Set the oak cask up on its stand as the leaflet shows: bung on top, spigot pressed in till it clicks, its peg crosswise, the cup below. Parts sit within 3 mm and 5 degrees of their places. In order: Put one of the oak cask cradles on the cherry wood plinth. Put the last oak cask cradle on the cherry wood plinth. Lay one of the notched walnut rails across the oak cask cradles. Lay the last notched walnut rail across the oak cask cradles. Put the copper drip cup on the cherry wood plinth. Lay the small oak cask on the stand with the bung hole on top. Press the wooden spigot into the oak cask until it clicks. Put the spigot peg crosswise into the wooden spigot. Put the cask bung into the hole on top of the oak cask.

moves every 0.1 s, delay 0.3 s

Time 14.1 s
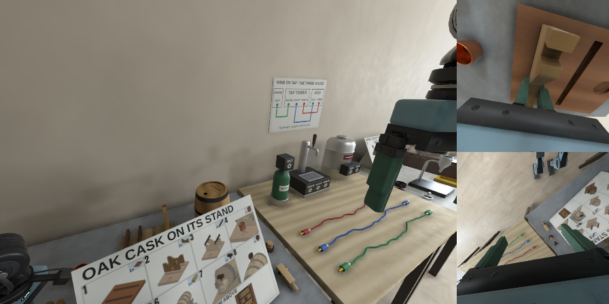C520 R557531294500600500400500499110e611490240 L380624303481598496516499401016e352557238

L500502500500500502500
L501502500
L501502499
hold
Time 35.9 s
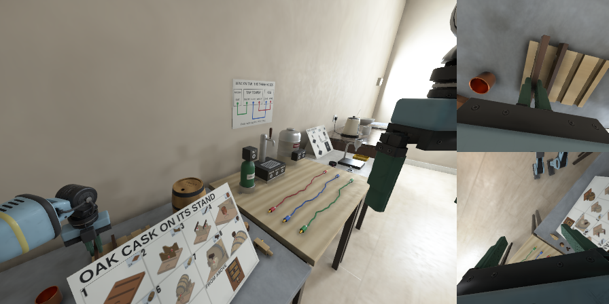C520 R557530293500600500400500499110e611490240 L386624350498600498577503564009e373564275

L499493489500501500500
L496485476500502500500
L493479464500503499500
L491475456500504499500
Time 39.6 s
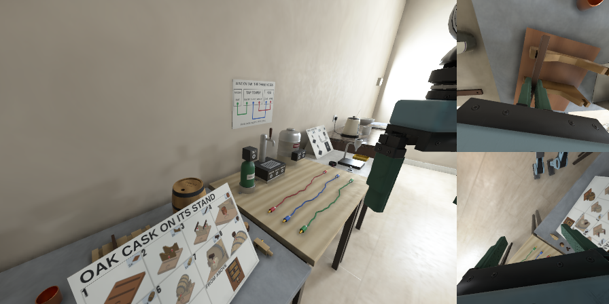C520 R557531294500600500400500499110e611490240 L368606269504600499591496542009e354545191

L499502499
L498502499
L498502499
L499503499
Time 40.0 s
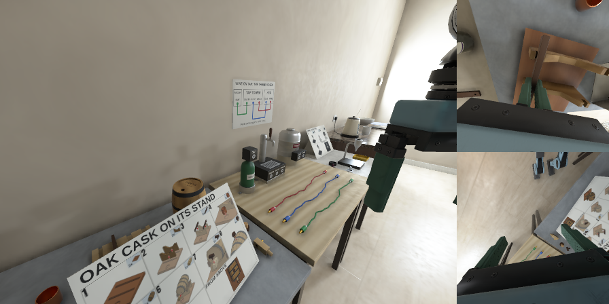C520 R557531294500600500400500499110e611490240 L367607269505600501590495542009e354545190

L499504499498500502500
L500505499497500503500
L501505500497499503500
L501504500497499502500
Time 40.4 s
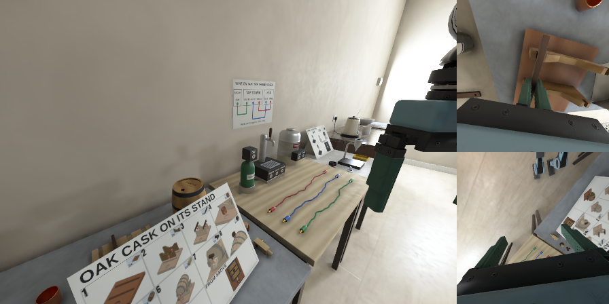C520 R557531294500600500400500499110e611490240 L367607269505600502591495542009e355545190

hold
L500500500
hold
hold
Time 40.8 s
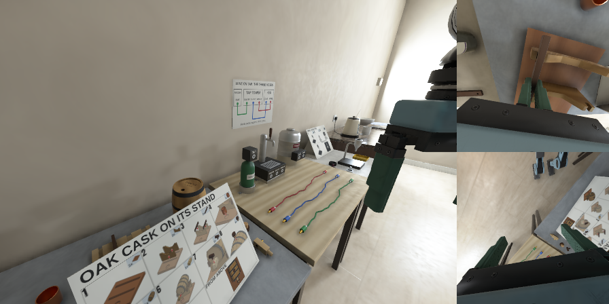C520 R557531294500600500400500499110e611490240 L367609268501600498590500543009e354545192

L500503500500500501500
L501506500499501502500
L501506500
L500505501
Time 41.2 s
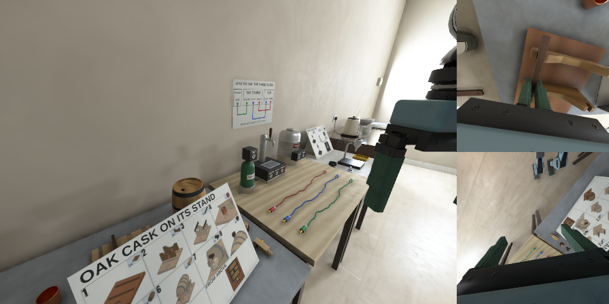C520 R557531294500600500400500499110e611490240 L367609268501600498590500543009e354545193

L499503502
L498503504
L497503506
L497503507
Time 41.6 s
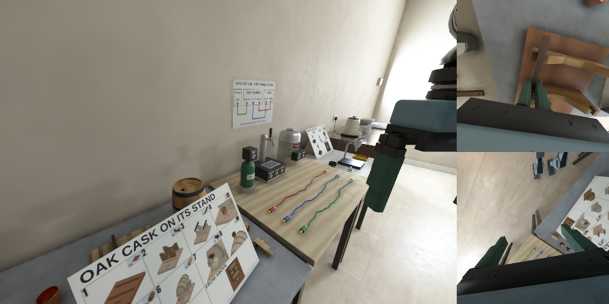C520 R557531294500600500400500499110e611490240 L367611269499600497591502542009e353545194

hold
L499503502
L500504500
L501506498
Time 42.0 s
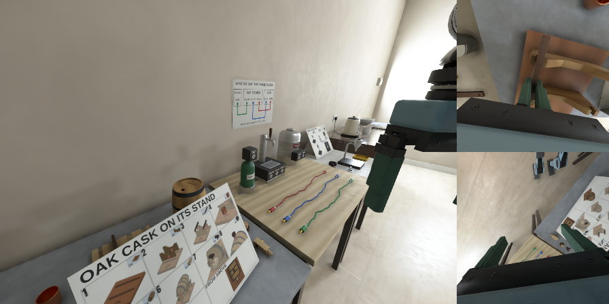C520 R557531294500600500400500499110e611490240 L367611270499600496591502542009e353545196

L501506497
hold
hold
L501502498
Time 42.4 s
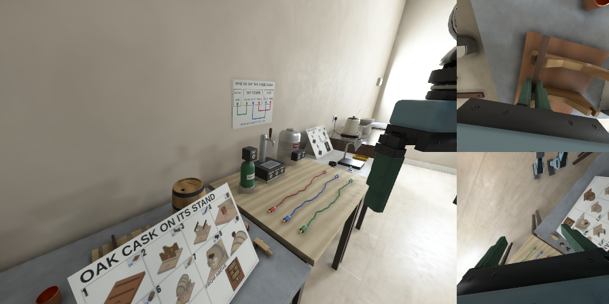C520 R557531294500600500400500499110e611490241 L367612270498600498591502542009e353545195

L501500496
L502500495
L503500494
L503500494
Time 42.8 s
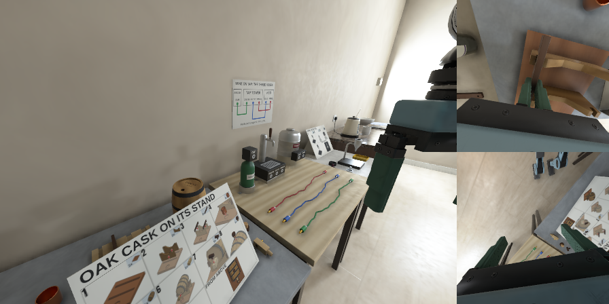C520 R557531294500600500400500499110e611490240 L367612269498600498591502542009e353544195

L502500496
L501500498
L501501499
L500502501
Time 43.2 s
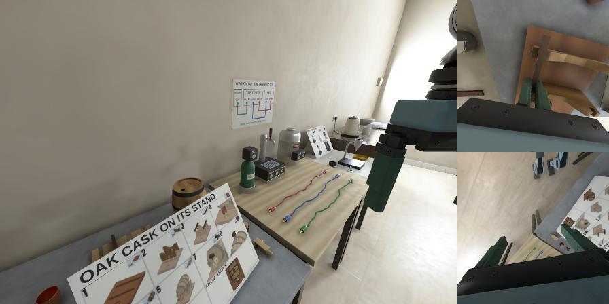C520 R557531294500600500400500499110e611490240 L368612267499600497591502542009e354544193

L499504503
L499503503
hold
hold
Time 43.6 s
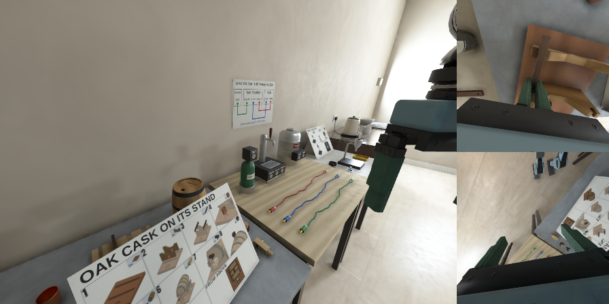C520 R557531294500600500400500499110e611490240 L368612267499600498591502542009e354544193

L499504502e499505503
L499506503
L499508502
L499509501
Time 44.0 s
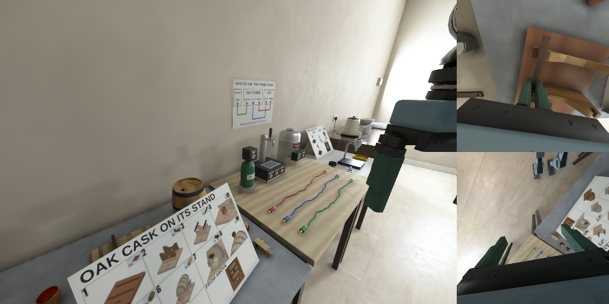C520 R557531294500600500400500499110e611490240 L368612268498600498591502542009e354544193

hold
L499509501
hold
hold
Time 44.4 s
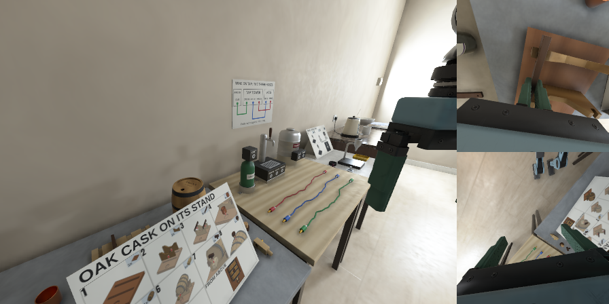C520 R557530293499600500400499499110e611490241 L367612269498600498591502542009e353545194

L500508500
hold
L499508501
L499508502
L499509502
hold
L499509501
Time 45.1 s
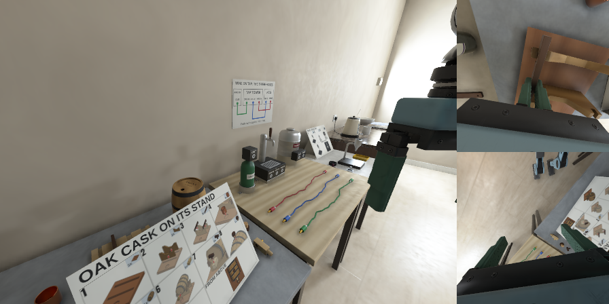C520 R557530293500600500400500499110e611490240 L367612268499600498591502542009e353544194

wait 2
L499506501
L499502501
L500499501
L500496500
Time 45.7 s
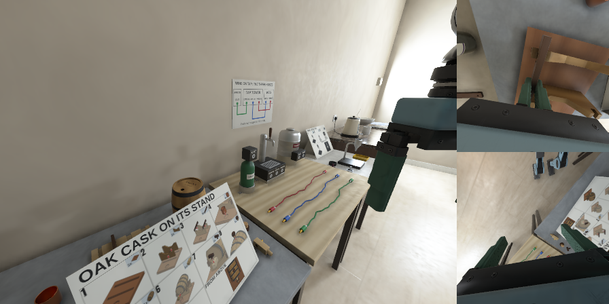C520 R557530293500600500400500499110e611490241 L367612269499600497591502542009e353544194

L500496500
L500497500
hold
hold
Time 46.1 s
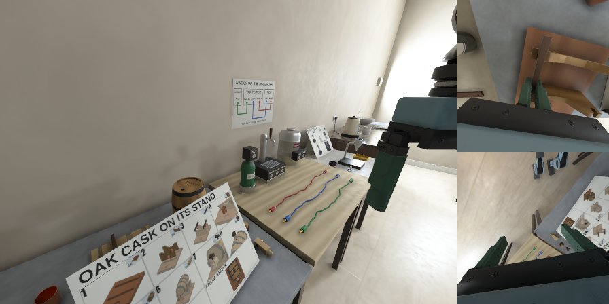C520 R557530293500600500400500499110e612490240 L368612268499600497591502542009e354544194

L500500501499500500500
L500501501498500499500
L499501502498500499500
L498501503
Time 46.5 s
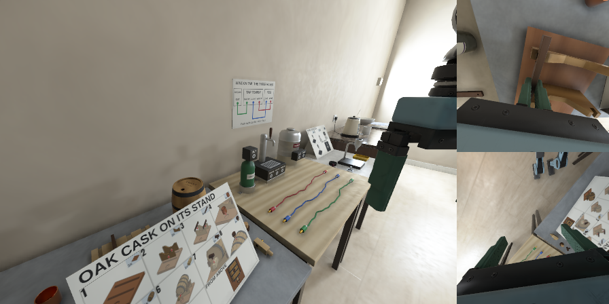C520 R557530293500600500400500499110e611490240 L368611268499600497591502542009e354544194

L498500504
L498500504
L498501504
hold
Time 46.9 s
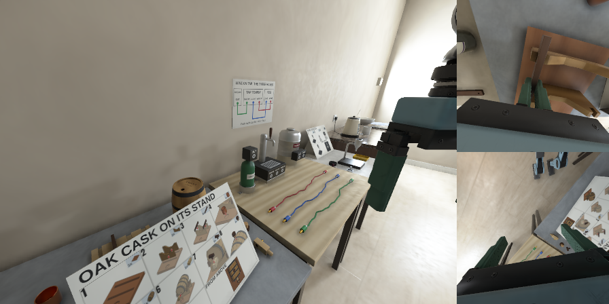C520 R557530293500600500400500499110e611490240 L367612269501600494591502542009e353545196

L499501502
L499502501
hold
hold
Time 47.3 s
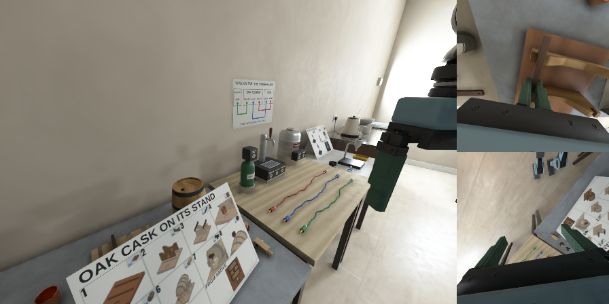C520 R557530293500600500400500499110e611490240 L367612270501600494591502542009e352545197

hold
L500501500500500501500
L501503498499500500500
L502504497
L502504497
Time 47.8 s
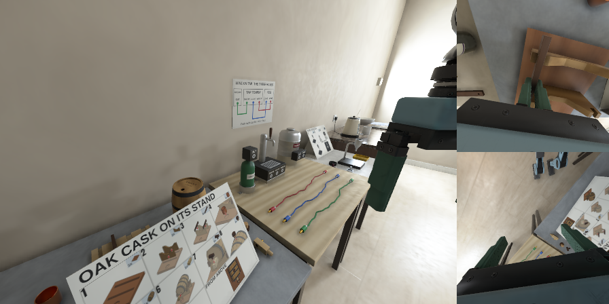C520 R557530293500600500400500499110e611490240 L367612270501600494591502542009e353545197

L501506498
L501506499
L500505501
L500504501
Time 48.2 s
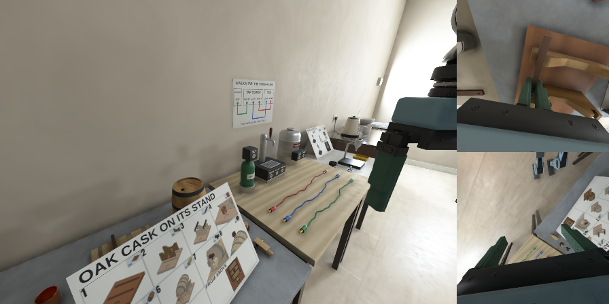C520 R557530293500600500400500499110e611490240 L368614268501600493591502542009e353545197

hold
hold
L500504500
L500505499
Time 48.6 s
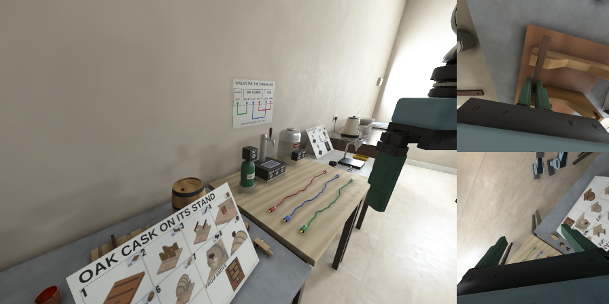C520 R557530293500600500400500499110e611490240 L368615268501600492591503542009e352545197

L500506500
L499506501
hold
L499507500
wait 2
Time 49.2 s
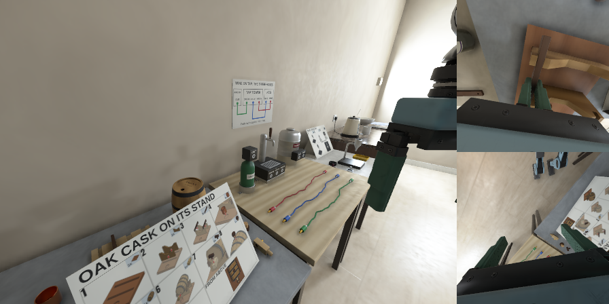C520 R557530293500600500400500499110e611490240 L367615269501600493591502542009e352544197

L500507500500499500519
hold
hold
hold
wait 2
